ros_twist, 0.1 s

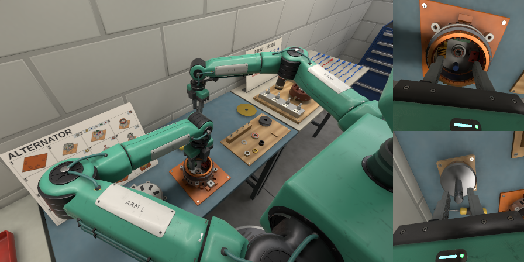R 698 -60 128, -1 0 -100, -100 -8 1, 33. L 459 106 78, -1 1 -100, 8 -100 -1, 56. Base. Camera 112 369 700, 57 -41 -71, -58 -82 1

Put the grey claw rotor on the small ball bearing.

right_twist: {linear: {x: -0.002, y: -0.004, z: -0.064}, angular: {x: 0.00, y: 0.00, z: 0.00}}
right_gripper: {position: 0.033}
left_twist: {linear: {x: 0.008, y: 0.117, z: 0.157}, angular: {x: -0.01, y: 0.00, z: -0.44}}
left_gripper: {position: 0.056}
cmd_vel: {linear: {x: 0.000, y: 0.000}, angular: {z: 0.00}}
